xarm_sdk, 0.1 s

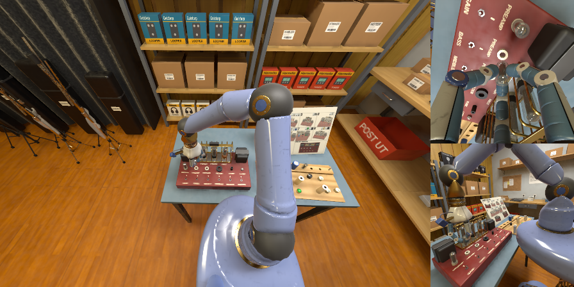R 404 259 141, -1 -1 -100, 100 -9 -1, 14, tips 0 -14 146, 13 7 146, -14 8 146. Base. Head 0 52. Camera 16 152 792, 61 0 -79, 0 -100 0
arm.set_servo_cartesian([404.1, 259.0, 141.3, -179.6, 0.3, 84.8])
arm.set_gripper_position(85)
arm.move_thumb(0.0, -14.1, 146.0)
arm.move_index(12.8, 7.2, 146.2)
arm.move_middle(-14.3, 8.0, 146.3)
base.move(0.0, 0.0, 0.0)
head.move(0.1, 52.1)

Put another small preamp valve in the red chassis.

arm.set_servo_cartesian([404.3, 259.3, 126.0, -179.9, -0.1, 84.9])
arm.set_gripper_position(1)
arm.move_thumb(0.0, 1.9, 137.4)
arm.move_index(-8.0, -3.2, 133.2)
arm.move_middle(7.4, -3.9, 132.5)
base.move(0.1, 0.2, 0.0)
